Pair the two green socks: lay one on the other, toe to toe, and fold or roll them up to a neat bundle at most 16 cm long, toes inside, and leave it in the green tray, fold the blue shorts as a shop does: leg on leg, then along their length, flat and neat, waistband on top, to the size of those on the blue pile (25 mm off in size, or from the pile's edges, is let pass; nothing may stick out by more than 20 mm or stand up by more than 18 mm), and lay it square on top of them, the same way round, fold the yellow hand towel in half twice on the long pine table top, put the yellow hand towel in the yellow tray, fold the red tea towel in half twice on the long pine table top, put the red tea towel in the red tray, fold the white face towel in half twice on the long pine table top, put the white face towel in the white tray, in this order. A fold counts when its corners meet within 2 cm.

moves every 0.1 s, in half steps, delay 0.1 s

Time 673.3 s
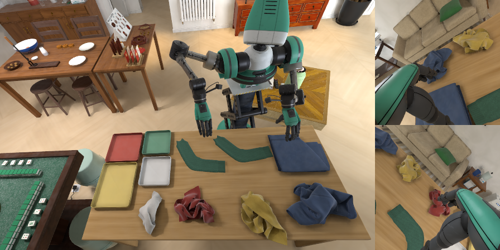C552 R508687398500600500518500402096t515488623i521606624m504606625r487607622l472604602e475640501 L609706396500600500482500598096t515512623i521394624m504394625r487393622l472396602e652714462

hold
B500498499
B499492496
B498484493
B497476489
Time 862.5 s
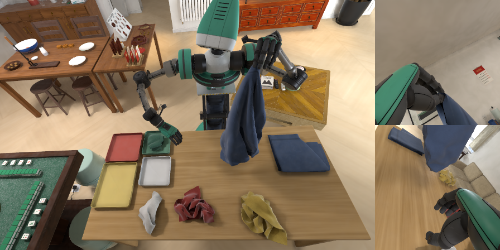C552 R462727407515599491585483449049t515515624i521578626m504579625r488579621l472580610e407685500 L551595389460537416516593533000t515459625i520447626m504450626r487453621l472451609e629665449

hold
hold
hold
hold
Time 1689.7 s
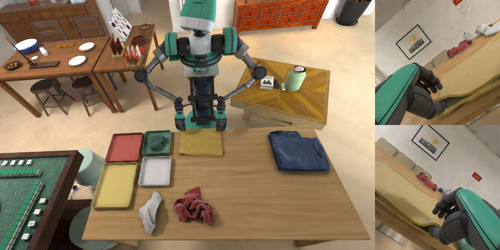C552 R469768455506577436507436423022t515528624i521566625m504565625r487566621l472568609e398698529 L532767449492577437509564576023t515472625i521434626m504434625r487434622l472432609e611711527

hold
hold
R500500504498500501500 L500500504498500501500
R498500507497500499500 L501500508
R499500513496500500500 L501500515496500500500
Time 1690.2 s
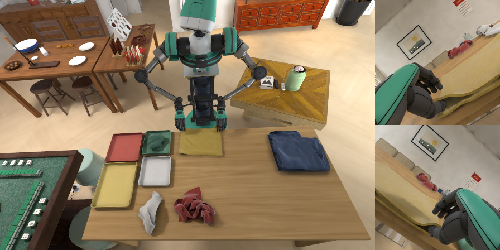C552 R469768455506576436507435424022t515528624i521566625m504565625r487566621l472568609e398698529 L532767449492576436509565576022t515472625i521434626m504434625r487434622l472432609e611711527

R498500518496500500500 L501500521496500500500
R498500524 L502500527496500500500
R498500529 L503500531
R499498530500502500500 L502496533501498502500
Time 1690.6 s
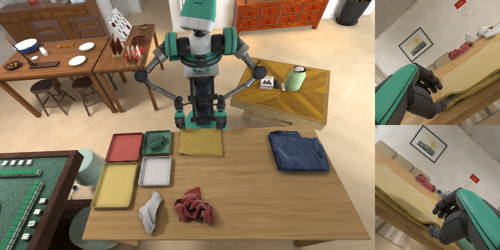C552 R468768459506575434507434425022t515528624i521566625m504565625r487566621l472568609e397699530 L533767454492574434509567574022t515472625i521434626m504434625r487434622l472432609e612712529

R500492528504504500500e493494505 L501492532506498500500
R500484523511504502500e490484502 L502486529512496498500
R501478519518504502500 L502482523516494498500
R502476510522506500500 L500478511521494499500e507482491
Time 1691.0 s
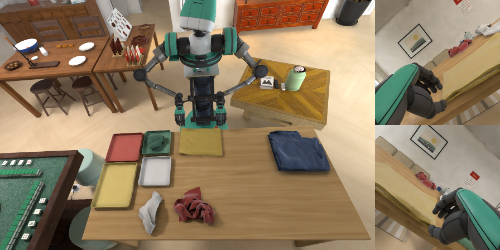C552 R468766465504578438505438422022t515528624i521566625m504565625r487566621l472568609e395698532 L533765460494578438508562578022t515472625i521434626m504434625r487434622l472432609e614711532

R503474501522504502500 L498476501523496498500e507478485
R500474496526504501500 L499474496527496498500
R500472494529504502500 L500474494529498498500
R501470491530502501500 L499470492532498499500
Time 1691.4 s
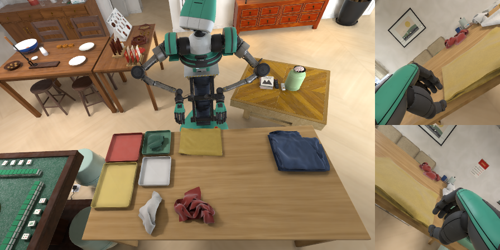C552 R468761466502588453503453412022t515528624i521566625m504565625r487566621l472568609e393693532 L533761461497588453505547588022t515472625i521434626m504434625r487434622l472432609e615707530

R500470489532502501500 L499470492533498498500
R500472487532502501500 L499472492532498499500
R500476489529500502500 L498474494527500498500
R501482491522500500500 L498482494521500499500
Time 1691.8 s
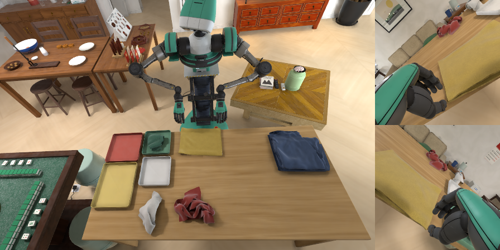C552 R468755465500597474502474403022t515528624i521566625m504565625r487566621l472568609e392686530 L533755460498597474505526596022t515471625i521434626m504434625r487434622l472432609e616703525

R500488494513500500500 L499488496513500500500
R499494498506500500500 L500494500506500500500
hold
hold
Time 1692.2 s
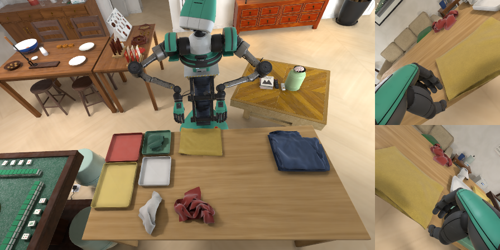C552 R468753464501599483502483401022t515528624i521566625m504565625r487566621l472568609e392684529 L533753460499598483505517598022t515471625i521434626m504434625r487434622l472432609e615701523

hold
B502500500
B510499500
B520498500
B527498500
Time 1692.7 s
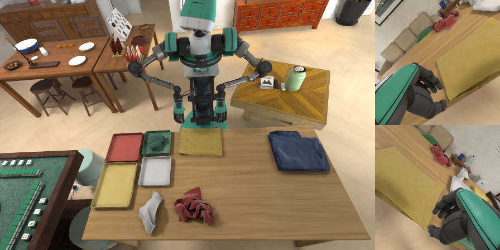C552 R468753463500598482502482402022t515528624i521566625m504565625r487566621l472568609e392684527 L533753459499598482505518598022t515471625i521434626m504434625r487434622l472432609e615701521

B531498500
B531497500
B527497500
B518498500
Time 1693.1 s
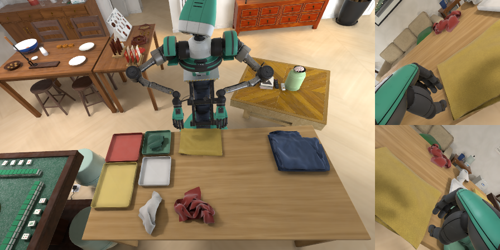C552 R467754449500599483502483401022t515528624i521566625m504565625r487566621l472568609e391684515 L532753446499598483505517598022t515471625i521434626m504434625r487434622l472432609e614701509

L500496504
hold
hold
R504498500500498500500t500494500i500506500m500507500r500506500l500507500 L501498504
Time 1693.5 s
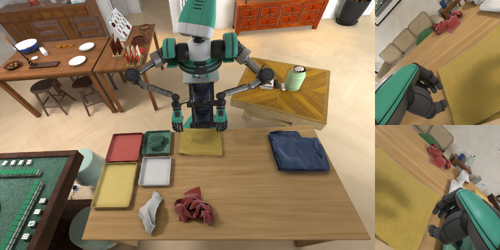C552 R466753445501599483502483401022t515528624i521566625m504565625r487566621l472568609e390684510 L531753441499598483505517598022t515471625i521434626m504434625r487434622l472432609e613701504

R506502493502494499500t500488500i500512500m500512500r500512500l500512500 L504502499
R513502489503488501500t500483500i500516500m500517500r500513500l500515500 L509500501
R522500490503482501500t500481500i500518500m500518500r500515501l501515500 L513496506
R532498488503476501500t500481500i500518500m500518500r500517500l501513499 L517494511498502501500
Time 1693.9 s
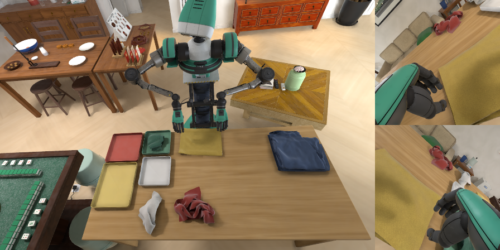C552 R468754444501599484507484402043t515518624i521576625m504576625r487576622l472579609e391684510 L532753442499598482505518598022t515471625i521434626m504434625r487434622l472432609e614700505

R536500487503474501500t500481500i500516500m500518500r500518500l500513497 L519494510
R534504483503472501500t500483499i500516499m500517500r500518499l499514494 L519496510498502501500
R534506483503472501500r500513499 L521496509
R534504483503472501500 L521496509497502499500
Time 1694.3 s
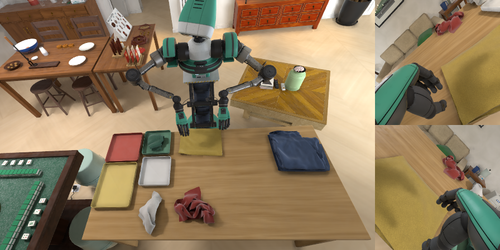C552 R475754442503599486525486404089t515495624i521598625m504599625r487597622l473595607e393683506 L535752444498598481506519598022t515471625i521434626m504434625r487434622l472432609e617698508

R537504484504472500500i500502500r500503500l500503498 L521494509
R535506485504472500500e519486471 L521494509
R535508485504470500500 L519492510498502501500
R535510485504470500500 L521494509
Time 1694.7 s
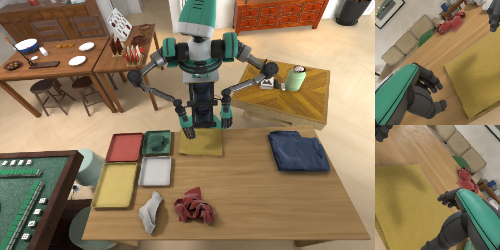C552 R483755438504599490545489411096t515490623i521605625m504604625r487605621l472601604e397682500 L540751446499598480507520598022t515471625i521434626m504434625r487434622l472432609e621696512

R535510485505470502500 L521494511498502501500
R537514484504468505500 L521494511496504500500
R541516483504464505500 L521492511
R541520485506466504500 L523492511498502501500
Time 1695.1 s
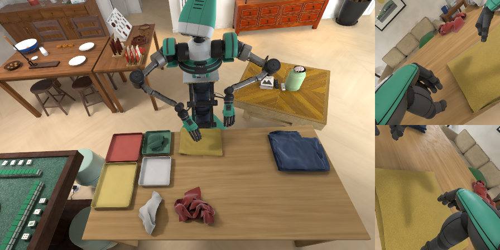C552 R490758435504600495564494424096t515490623i521604625m504604625r487605622l473600605e403679493 L544749448498597478509522597022t515471625i521434626m504434625r487434622l472432609e625693517

R535522485506468504500e553476459 L523492511498504501500
R526522488504476505500e546484468 L521494509
R516520492501484504500e534496481 L516496509498502501500
R507520497e518506491 L514496508
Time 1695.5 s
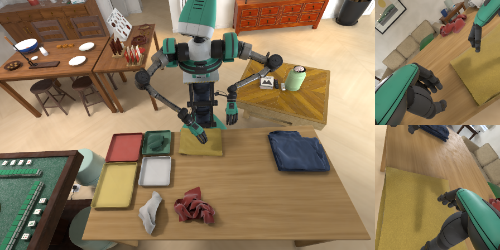C552 R498763432501600499580499440096t515490623i521604625m504604625r487605622l473600605e414675485 L549748450497597476511524596022t515471625i521434626m504434625r487434622l472432609e629689522

R502518499 L511496507
R501520502 L508498505
R499518498 L508496504
R500516500 L506496504
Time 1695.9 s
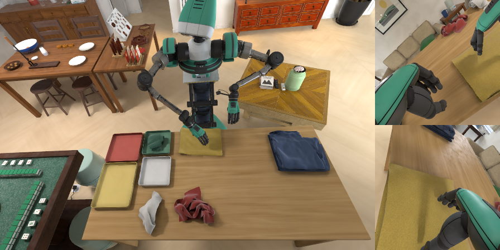C552 R499767431500600499582500443096t515490623i521604625m504604625r487605622l473600605e417676483 L552747451497597476512525596022t515471625i521434626m504434625r487434622l472432609e630686525

R501512502 L505498502
R500508500
R500504500
R500502500
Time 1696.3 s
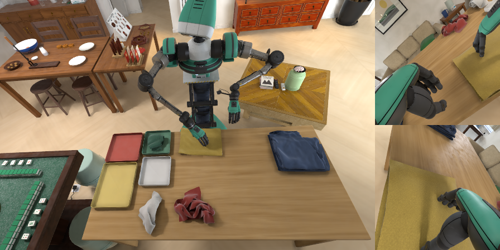C552 R499770431500600499582500443096t515490623i521604625m504604625r487605622l473600605e417678483 L553747452497597476512525596022t515471625i521434626m504434625r487434622l472432609e631685526

hold
hold
R501500497
R502500495
R503500490
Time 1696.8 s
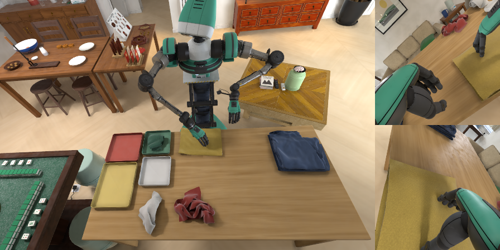C552 R499770431500600499582499443096t515489623i521604625m504604625r487605622l473600605e418678483 L553747452497597476512524596022t515471625i521434626m504434625r487434622l472432609e631685526

R505500485500502500500
R508500480500504500500
R507500478500506500500
R507500478500508500500
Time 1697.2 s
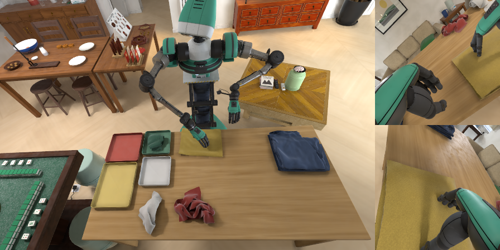C552 R500770428500600499581499441096t515489623i521604625m504604625r487605622l473600605e420679482 L553747452497597476512524596022t515471625i521434626m504434625r487434622l472432609e631685526

R506502476500510500500
R507502478500514500500
R505500479500516500500t500501500
R505500479500520500500e513502495
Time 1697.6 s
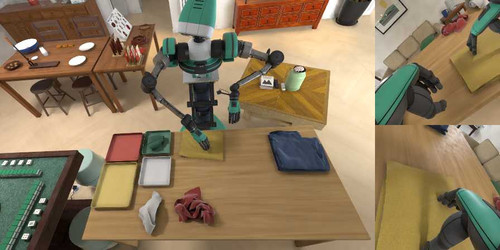C552 R501770424500600500577499436096t515489623i521604625m504604625r487605622l473600605e423680481 L553747452497597476512524596022t515471625i521434626m504434625r487434622l472432609e631685526

R505500479500524500500
R506500481500526500500t500502500
R504500483500528500500
R505500485498526501500t501503500
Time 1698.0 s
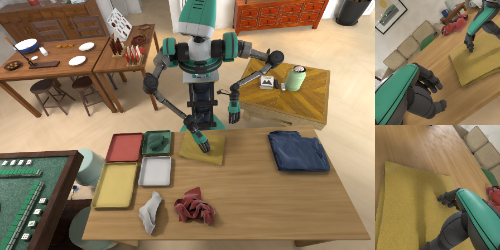C552 R502770419500600500565500424096t515490623i521604625m504604625r487605622l473600605e425681480 L553747452497597476512524596022t515471625i521434626m504434625r487434622l472432609e631685526

R503500486498526501500t501503500
R504500488500524500500
R504500488500524500500
R505502490501524502500t500500501
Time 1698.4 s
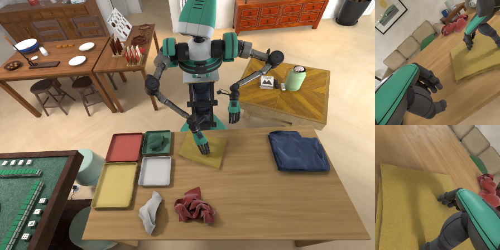C552 R503770416500600499549499413096t516493623i521604625m504604625r487605622l473600605e427685480 L553747452497597476512524596022t515471625i521434626m504434625r487434622l472432609e631685526

R503500490500524500500t500497501m499500500
R504500492500522500500t500497500e516502496
R502500493500522500500t500497499
R504500492500524500500
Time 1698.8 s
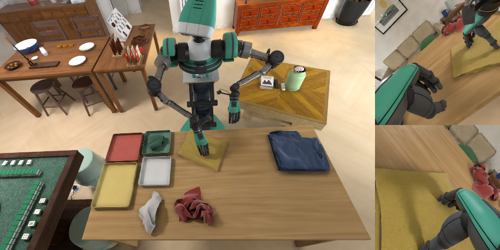C552 R504770414500600500533500406096t515491624i521604625m504604625r487605622l473600605e430687480 L553747451497597476512524596022t515471625i521434626m504434625r487434622l472432609e631685526

R504502494500524500500t500499500
R503500497501524502500
R501500497501524502500
R502500499500522500500
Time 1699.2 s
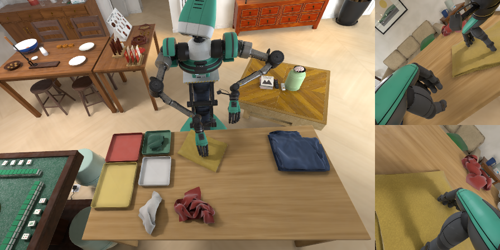C552 R505770413500600500516500401096t515489623i521604625m504604625r487605622l473600604e433688479 L553747452497597476512524596022t515471625i521434626m504434625r487434622l472432609e631685526

R503500501500522500500
R501500504500524500500
R502500506500524500500
R501500508500524500500
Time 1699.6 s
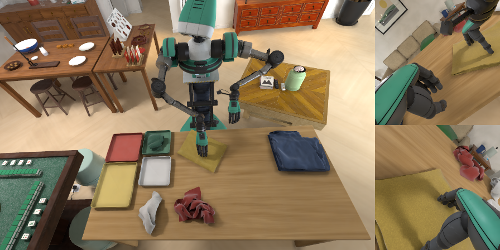C552 R505770413500600500499500400096t515489623i521604625m504605625r487605622l473600604e436690479 L553747451497597476512524596022t515471625i521434626m504434625r487434622l472432609e631685526

R502500510501524502500t501500500e518500496
R502500510501524502500m501500500e520500497
R502500510500524500500e518504497
R502500512500522500500t501500500
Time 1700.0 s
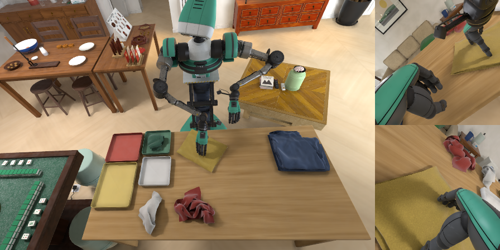C552 R505770415500600500482500402096t515490623i521604625m504605625r487605622l473600604e440691478 L553747451497597476512524596022t515471625i521434626m504434625r487434622l472432609e631685526

R500502513500522500500
R501500515500522500500
R502500516500522500500m499499500
R501500521501520502500
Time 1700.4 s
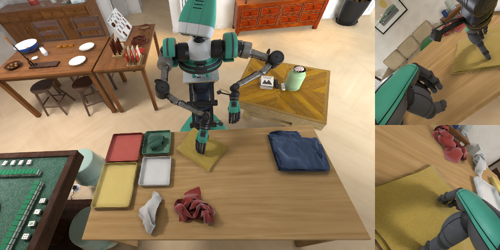C552 R506770417500600499465500406096t515490624i521604625m505605625r487605622l473600604e443692479 L553747451497597476512524596022t515471625i521434626m504434625r487434622l472432609e631685526

R500500523501518502500m499498501
R500500523500516500500
R501500521500514500500t500499500
R501500515
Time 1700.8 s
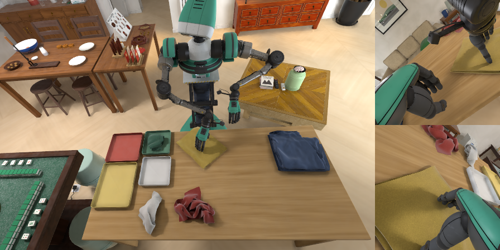C552 R506770422500600499453499412096t515490624i521604625m504605626r487605622l473600604e444694479 L553747451497597476512524596022t515471625i521434626m504434625r487434622l472432609e631685526

R501500508502506499500
R500502504t500500499
Rm499499500
hold
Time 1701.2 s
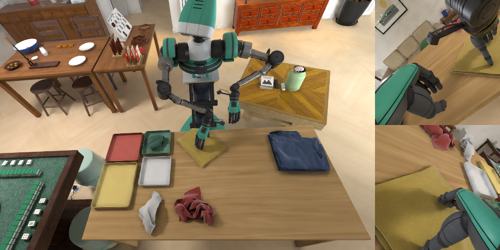C552 R506770424500600500448500414096t515489624i521604625m504605626r487605622l473601604e445694479 L553747451497597476512524596022t515471625i521434626m504434625r487434622l472432609e631685526

hold
Rt500501501m500498500
Rt500500501
R498500501500500500500m500498499
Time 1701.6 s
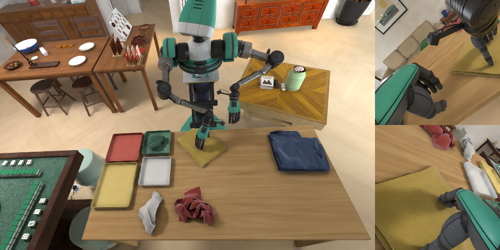C552 R506770424500600500449500414096t515489623i521604625m504605626r487605622l473601604e445694479 L553747451497597476512524596022t515471625i521434626m504434625r487434622l472432609e631685526

hold
R500500500t500505501i500497501m500497500r500498500l500497502 Lt500502500i500498500m500498500r500498500l500498500
R500494500500498500500t500511501i500491501m500493501r500492500l500493504 L499498496t500508500i500493500m500493500r500493500l500493500
R498488501500496500500t500513501i500488501m500487501r500488500l500490504 L497500491500498500500t500509500i500491500m500491500r500491500l500491500
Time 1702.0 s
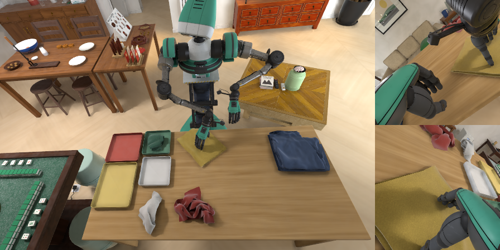C552 R506770424500600500449500414096t515490624i521604625m504604625r487604622l473600604e445694479 L553747451497597476512524596023t515472625i521434626m504434625r487434622l472432609e631685526

R496476501500494500500t500512500i500489500m500487500r500488500l500490504e488482496 L492502479502496499500i500493500
R497468503500490500500t500510500i500491499m500488500r500488500l500489502e481476494 L490502467504496499500m500497500
R493468503500486500500t500511500i500491500m500488500r500488500l499490500 L485502459504496500500
R489476504500480500500t500513500i500490500m500488500r500488500 L481506456506494500500
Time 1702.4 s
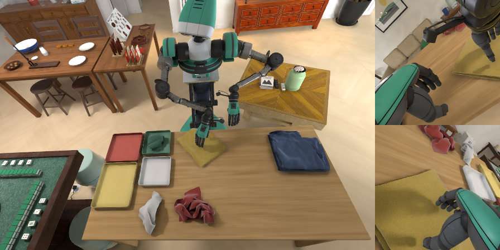C552 R505766425500600499453499412070t515505625i521590626m504589625r487590622l473587610e442691478 L551747447498597477510523597040t515480625i521426626m504426625r487425622l472423609e629687522

R484482504500478500500t500511500i500489500m500489500r500489500 L478508457506494500500
R480492503500476500500t500503500i500491500m500495500r500495500l500501499 L477510462506494498500e473516457
R476496505502472499500t500502500m500496500r500496500l500498500 L478510463504494499500
R472496504500470500500i500498500m500499500 L479510465504494500500
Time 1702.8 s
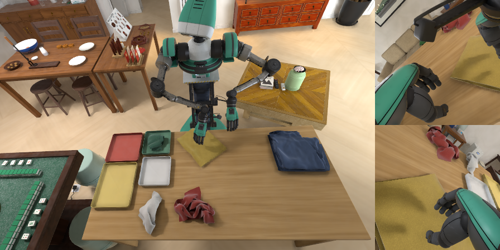C552 R502762425499600499467499405045t515517625i521577626m504576625r487577622l472579609e434688479 L547749439499598482506518598040t515480625i521425626m504426625r487425622l472423609e623692513

R468498506500470500500t500510498i500495499m500496499l500498500 L479512465506494500500
R465498504500470500500t500502500i500499500m500499500 L479512465506494500500
R463498505500468500500 L477514468504494500500
R463498505500468500500i500502500e448480520 L479516472504494500500
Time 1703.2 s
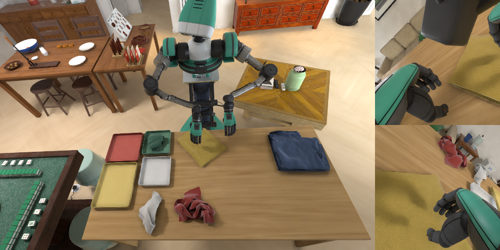C552 R496762426499600499489499401036t515522624i521572625m504573625r487575622l472577609e423685482 L542752431500599486501514599040t515480625i521425626m504426625r487425622l472423609e616696505

R463498505502468499500t500499500e450478521 L479516472506494500500
R463498505502468499500e453482524 L478514470506494500500
R465498504500468500500e458484524 L478514470504494500500
R468502506500470500500e463484522 L479518472504494500500
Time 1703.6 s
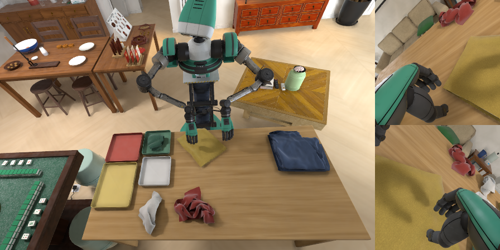C552 R488761427499600500513500401040t515519624i521574625m504574625r487575622l472577609e413681487 L538756425500600491497509600040t515480625i521425626m504426625r487425622l472423609e609699499

R470504507500470500500 L481522473506494500500
R472504506499470498500 L483520472506494500500
R472508506501470497500 L484522474504494500500
R474510505500472500500 L482524475504494500500
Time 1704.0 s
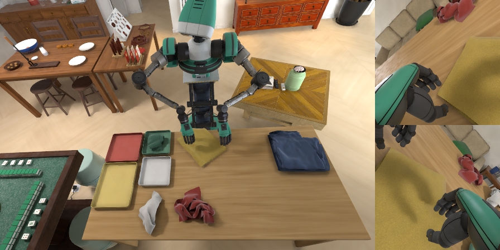C552 R482762429500600499535499406040t515519624i521574625m504574625r487575622l472577609e406678491 L534760419500600496492504600040t515480625i521425626m504426625r487425622l472423609e602702494

R476510505500476500500 L485522478504494500500
R480510503500480500500 L489518481503496501500
R485506501500484500500 L493512488503498501500
R492504501500490500500 L495508493
